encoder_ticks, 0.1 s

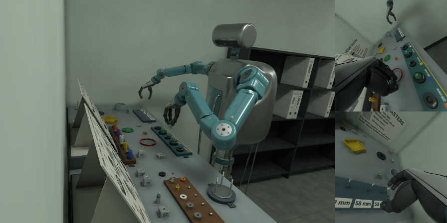R joints 48 89 -59 86 79 -39 19, 446 -595 140, 0 0 -100, 97 -26 0, 46, tips 15 16 124, 24 78 125, 6 77 125. L joints 40 35 -46 133 51 -85 14, 354 70 158, 0 0 -100, -55 84 0, 9, tips 14 -34 124, 24 -56 126, 5 -58 125. Torso joints 400. Base. Camera 579 1152 514, -17 -95 -26, -98 15 10
2590,3059,1374,3031,2942,1603,2265,46,15,16,124,24,78,125,6,77,125,2504,2441,1522,3559,2623,1085,2204,9,14,-34,124,24,-56,126,5,-58,125,400,0,0,2048

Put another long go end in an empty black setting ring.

2590,3059,1374,3032,2940,1604,2266,46,15,17,124,24,78,125,6,77,125,2505,2440,1522,3559,2623,1084,2204,0,15,-48,119,22,-49,123,6,-51,122,400,0,-1,2049
